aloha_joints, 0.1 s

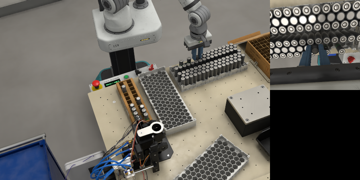R joints -36 26 109 0 45 28, 460 296 85, 0 0 -100, 14 -99 0, 17. Torso joints 430. Camera 1484 -107 1144, -65 6 -76, 21 97 -9
[-0.636, 0.451, 1.906, 0.003, 0.779, 0.494, 0.16, 0.430]

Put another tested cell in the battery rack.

[-0.635, 0.448, 1.908, 0.002, 0.782, 0.494, 0.06, 0.430]
